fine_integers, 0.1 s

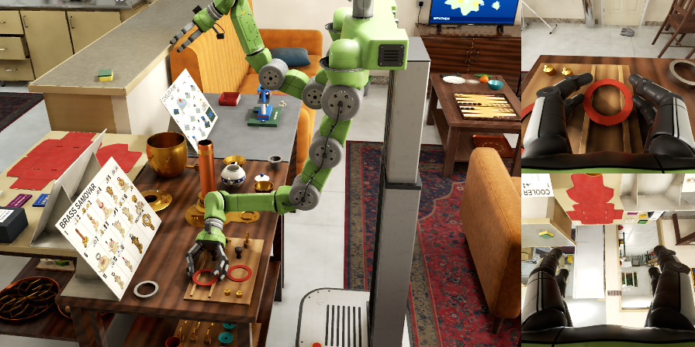R 691 -242 592, 78 0 -62, 0 100 0, 126, tips 18 -74 147, 18 74 147, -18 74 147, -18 -74 147. L 498 381 36, 0 88 -47, 100 0 0, 50, tips 18 37 146, 18 -30 145, -18 -45 147, -18 46 147. Base. Camera 124 1632 1111, 13 -86 -49, -99 -14 -2
69103,-24166,59154,4,22428,37,12610,1842,-7387,14666,1842,7367,14673,-1842,7367,14672,-1842,-7370,14671,49781,38118,3595,-15612,-15607,-9356,5034,1842,3673,14610,1842,-2962,14542,-1842,-4459,14652,-1842,4578,14653,0,0,0

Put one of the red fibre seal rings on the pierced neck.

69098,-24183,59157,4,22429,35,12610,1842,-7381,14669,1842,7362,14675,-1842,7362,14675,-1842,-7362,14675,49794,38112,3601,-15610,-15607,-9360,4251,1842,3354,14584,1842,-2487,14484,-1842,-2981,14564,-1842,3075,14567,1,-2,-2
